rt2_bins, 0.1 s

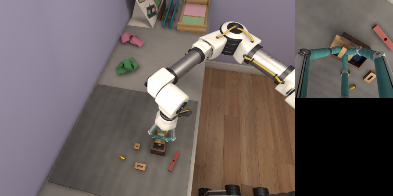R 557 -208 64, 11 -7 -99, 14 99 -5, 7, tips 0 -13 199, 5 7 198, -5 6 197. Camera 548 173 846, 9 -59 -80, -99 -11 -3

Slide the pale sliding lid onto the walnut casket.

0 128 130 128 128 128 128 255 128 128 128 128 128 128 128 128 128
